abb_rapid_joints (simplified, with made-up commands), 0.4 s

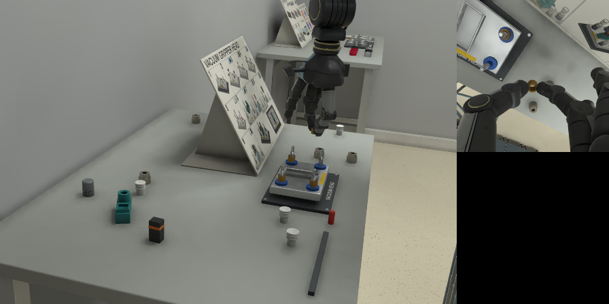R joints 34 81 16 137 25 -43 -2, 339 -56 112, 3 -3 -100, 65 -76 5, 11, tips 0 -19 175, 30 98 175, 0 15 177, -30 98 175. Torso joints 910. Base. Camera 49 1141 488, 37 -86 -35, -91 -41 5
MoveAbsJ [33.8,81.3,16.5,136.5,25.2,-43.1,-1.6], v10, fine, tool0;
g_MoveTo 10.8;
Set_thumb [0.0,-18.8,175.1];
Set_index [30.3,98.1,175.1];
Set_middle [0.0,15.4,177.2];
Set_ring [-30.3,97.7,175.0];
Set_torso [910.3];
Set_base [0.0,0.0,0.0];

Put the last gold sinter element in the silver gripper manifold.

MoveAbsJ [29.3,84.3,21.1,141.8,28.3,-52.0,2.9], v200, fine, tool0;
g_MoveTo 0.1;
Set_thumb [0.0,-4.8,169.1];
Set_index [30.3,94.6,176.3];
Set_middle [0.0,-6.7,167.2];
Set_ring [-30.3,94.3,176.0];
Set_base [0.1,0.0,0.0];
